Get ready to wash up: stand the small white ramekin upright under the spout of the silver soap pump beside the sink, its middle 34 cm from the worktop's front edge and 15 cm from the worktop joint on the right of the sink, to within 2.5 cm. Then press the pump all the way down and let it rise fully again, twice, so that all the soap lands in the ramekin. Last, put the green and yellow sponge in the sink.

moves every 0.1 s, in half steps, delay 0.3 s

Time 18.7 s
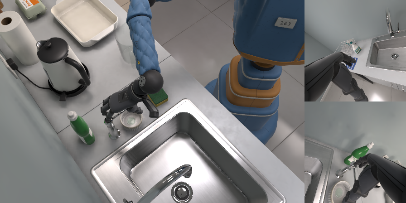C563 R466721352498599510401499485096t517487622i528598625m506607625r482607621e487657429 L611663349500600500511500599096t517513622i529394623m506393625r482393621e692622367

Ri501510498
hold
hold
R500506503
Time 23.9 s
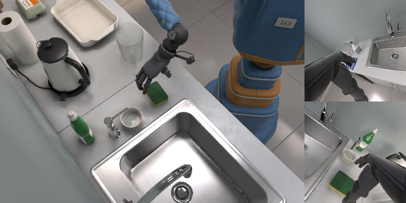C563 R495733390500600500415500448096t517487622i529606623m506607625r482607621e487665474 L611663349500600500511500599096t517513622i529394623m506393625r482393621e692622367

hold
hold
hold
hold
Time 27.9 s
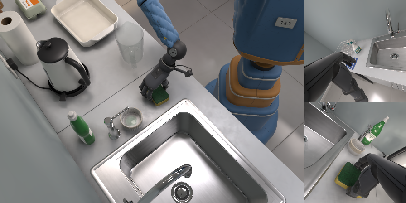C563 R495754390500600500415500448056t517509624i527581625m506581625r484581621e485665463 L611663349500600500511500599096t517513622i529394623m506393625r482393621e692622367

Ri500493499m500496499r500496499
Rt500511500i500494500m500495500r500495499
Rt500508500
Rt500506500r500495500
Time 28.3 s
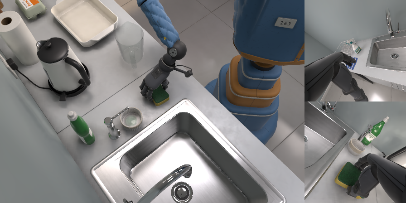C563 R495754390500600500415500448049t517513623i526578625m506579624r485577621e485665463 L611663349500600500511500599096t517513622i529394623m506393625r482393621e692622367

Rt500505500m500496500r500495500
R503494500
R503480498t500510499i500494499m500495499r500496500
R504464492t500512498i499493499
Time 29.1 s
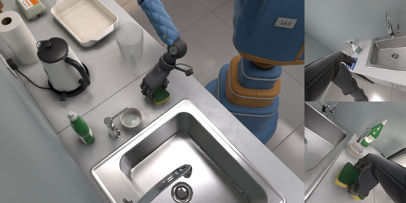C563 R495748388500600500415500448041t517516623i526574625m506574624r485572622e485665464 L611663349500600500511500599096t517513622i529394623m506393625r482393621e692622367

Rt500505500i500497500m500497500r500496500
Rt500505500
Rt500505500i500498500
Rt500505500
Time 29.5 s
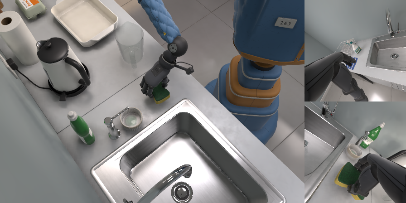C563 R495746388500600500415500448041t517516624i526573625m506573625r485570621e485665465 L611663349500600500511500599096t517513622i529394623m506393625r482393621e692622367

R506498488t500505500m500498500
R510496467t500505500i500498500
R513496442
R517496418t500505499
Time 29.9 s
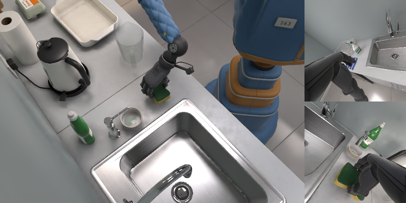C563 R496746386500600500415500448044t517513624i526574625m506573625r485569622e485665464 L611663349500600500511500599096t517513622i529394623m506393625r482393621e692622367

R520496406
R521496404i500498499
R521496404t500507499
R521496404t500510499i500496499
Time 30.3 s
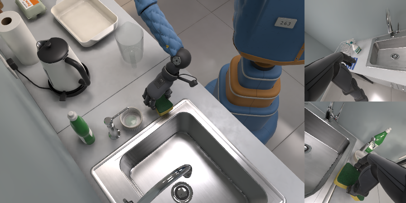C563 R499746369500600500415500448046t517512624i526574625m506573625r485569622e484664444 L611663349500600500511500599096t517513622i529394623m506393625r482393621e692622367

R521496404t500512499i500495499m500497499
R521496404t500513499i500494499m500496499e538500409
R521506407e543504413
R521522410t500509499m500497499e550516415
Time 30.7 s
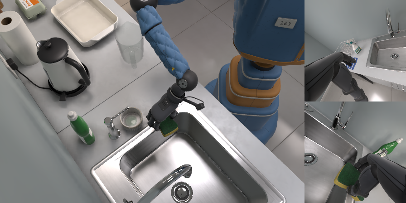C563 R503747347500600500415500448044t517513623i526574625m506573625r485569622e489665423 L611663349500600500511500599096t517513622i529394623m506393625r482393621e692622367

R515550432t500507500i500497500
R509574460t499505500i500498500m500499500
R503592485i500499500
R502598499t500505500e536554472
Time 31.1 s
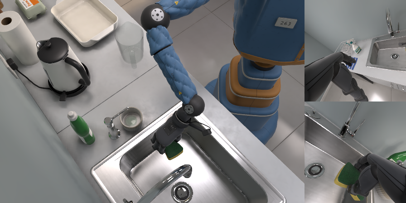C563 R507753327500600501415501448041t518515624i526572624m506572625r485569622e499668405 L611663349500600500511500599096t517513622i529394623m506393625r482393621e692622367

R501598504e539556475
R501596504t500505500e541560481
R501584504i500498500
R502570506
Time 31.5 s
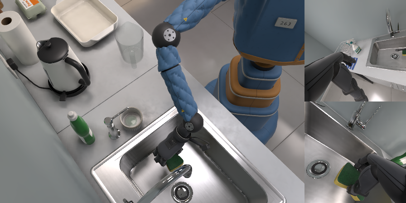C563 R507775325500600501415501448044t517513624i526574625m506573625r485569622e508680399 L611663349500600500511500599096t517513622i529394623m506393625r482393621e692622368

R501550504t500507499
R501534504t500508499
R501526502i500497499
R501522502
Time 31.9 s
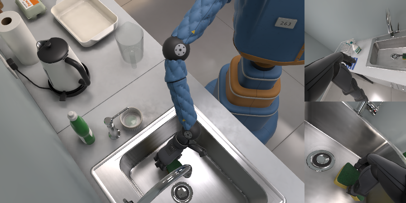C563 R507791325500600500415500448045t517512624i526574625m506573625r485569622e515691396 L611663349500600500511500599096t517513622i529394623m506393625r482393621e692622368

R502514503
Rt500508499i500497500
Rt500509499i500496500m500498499
hold
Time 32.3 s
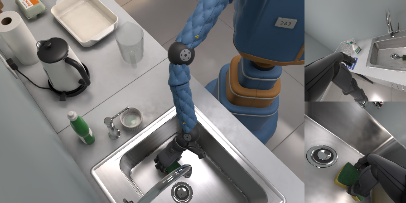C563 R507797325500600500415500448044t517513624i526574624m506573625r485569622e519696396 L611663349500600500511500599096t517513622i529394623m506393625r482393621e692622368

hold
Rt499507500
Rt499506500i500498500
R500496503
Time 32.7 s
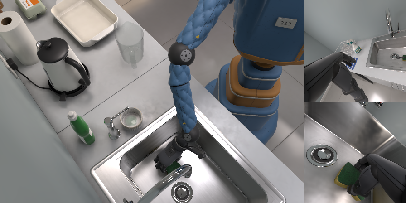C563 R507797325500600500415500448043t518514624i526573625m506573625r485569622e519696396 L611663349500600500511500599096t517513622i529394623m506393625r482393621e692622368

Rt500506500
hold
Rt500506500
hold
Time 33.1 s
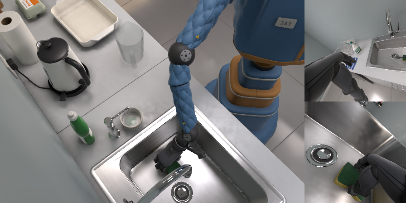C563 R507797325500600500415500448044t517513624i526574625m506573625r485569622e519696396 L611663349500600500511500599096t517513622i529394623m506393625r482393621e692622368

Rm500499500
Rt499503500i500502500m500503501r500504500
Rt499497500i501509500m500511500r499511500
Rt499494500i501513500m500514500r499513500
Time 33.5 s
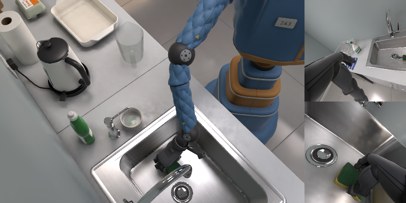C563 R507797325500600500415500448045t518512624i526574625m506573625r485569622e519696396 L611663349500600500511500599096t517513622i529394623m506393625r482393621e692622368

Rt500495499i501511499m500512499r499513499
Rt500497499i501507499r499513499
R501492502t500496499m500504499r499511499
R502474503t500492500i501507500m500507500r499510500
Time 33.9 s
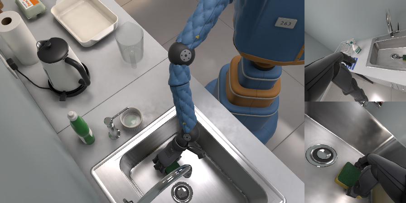C563 R507797325500600500415500448064t517506624i527586625m506586625r484583622e519696396 L611663349500600500511500599096t517513622i529394623m506393625r482393621e692622368

R501452502t500498500i500501500m500502500r500501500e479466499
R501432502t500495500i501506500m500506500r500503500e470452501
R501416502t500499500i500502500m500502500r500501500
R501406502t500495500i501506500m500506500r500505500
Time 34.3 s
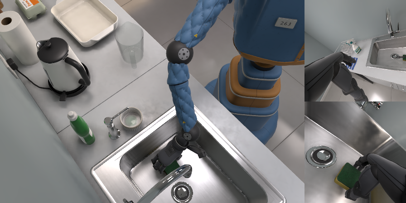C563 R507792325500600500415500448076t517500623i528592625m506593625r483595621e515692396 L611663349500600500511500599096t517513622i529394623m506393625r482393621e692622368

R502402503t500498500i500502500m500502500r500501500
R505400503t500495500i500505500m500505500r500505500e470444513
R511402507t500498500i500502500m500502500r500502500e474446513
R518404514t500494500i500503501m500506500r499506500e475452517
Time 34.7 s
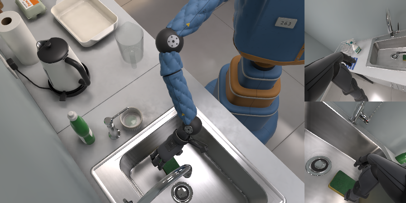C563 R507772325500600500415500448084t517497623i528597625m506597625r483597621e506679400 L611663349500600500511500599096t517513622i529394623m506393625r482393621e692622367

R524408521t500498500i500502500m500502500r500502500e480458516
R530420525t500494499i500505499m500506500r499506500
R530434525t500498499i500502499m500502500r500502500
R526452520t500496499i501506498m500505500r500505500
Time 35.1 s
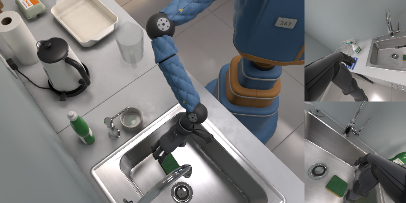C563 R510752328500600500415500448094t516491623i529601625m506602625r482602621e500668405 L611663349500600500511500599096t517513622i529394623m506393625r482393621e692622368

R518468514
R509484508
hold
hold
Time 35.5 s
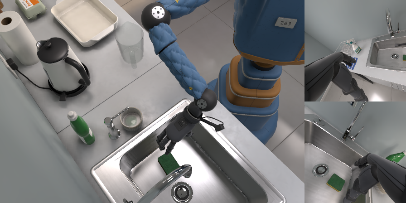C563 R515741332500600500415500448096t516488622i529602625m506606625r482607621e497663408 L611663349500600500511500599096t517513622i529394623m506393625r482393621e692622367

hold
hold
hold
hold
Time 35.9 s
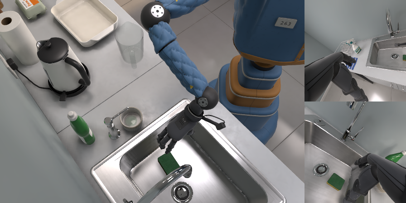C563 R515740332500600500415500448096t516487622i529604624m506607625r482607621e497663408 L611663349500600500511500599096t517513622i529394623m506393625r482393621e692622367

hold
hold
hold
hold
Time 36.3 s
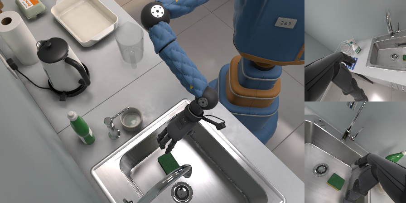C563 R515740332500600500415500448096t516487622i529604624m506607625r482607621e497663408 L611663349500600500511500599096t517513622i529394623m506393625r482393621e692622367

hold
hold
hold
hold
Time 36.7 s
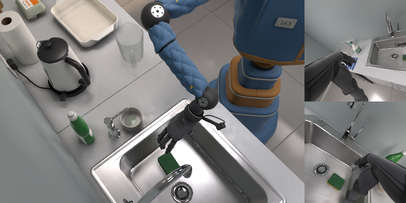C563 R515740332500600500415500448096t516487622i529604624m506607625r482607621e497663408 L611663349500600500511500599096t517513622i529394623m506393625r482393621e692622367

hold
hold
hold
hold
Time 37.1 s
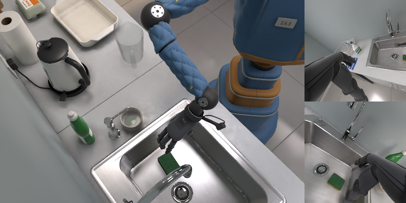C563 R515740332500600500415500448096t516487622i529604624m506607625r482607621e497663408 L611663349500600500511500599096t517513622i529394623m506393625r482393621e692622367

done
